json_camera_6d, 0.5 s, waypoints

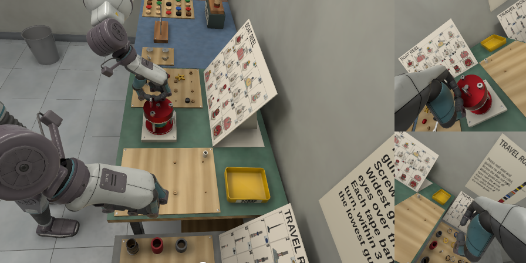R -126 155 503, -7 62 78, 100 0 10, 10, tips 24 37 133, 26 79 135, 9 55 92. L -151 -110 869, -9 61 78, -99 4 -14, 0, tips 25 -45 132, 28 -69 134, 9 -55 83. Base. Camera 728, 8 -62 -78
{"right": {"position": [-0.126, 0.155, 0.503], "rotation": [-0.061, -0.784, 0.617, 0.995, -0.002, 0.095], "gripper": 0.010, "thumb": [0.024, 0.037, 0.133], "index": [0.026, 0.079, 0.135], "middle": [0.009, 0.055, 0.092]}, "left": {"position": [-0.151, -0.110, 0.869], "rotation": [0.118, 0.789, -0.603, -0.989, 0.038, -0.144], "gripper": 0.000, "thumb": [0.025, -0.045, 0.132], "index": [0.028, -0.069, 0.134], "middle": [0.009, -0.055, 0.083]}, "base": [0.000, 0.000, 0.000]}

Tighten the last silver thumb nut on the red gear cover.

{"right": {"position": [-0.126, 0.155, 0.504], "rotation": [-0.061, -0.784, 0.618, 0.995, -0.001, 0.096], "gripper": 0.010, "thumb": [0.024, 0.037, 0.133], "index": [0.026, 0.079, 0.135], "middle": [0.009, 0.055, 0.092]}, "left": {"position": [-0.148, -0.113, 0.872], "rotation": [-0.502, 0.648, -0.573, -0.861, -0.440, 0.256], "gripper": 0.000, "thumb": [0.024, -0.041, 0.134], "index": [0.027, -0.075, 0.135], "middle": [0.008, -0.054, 0.089]}, "base": [0.000, 0.000, 0.001]}
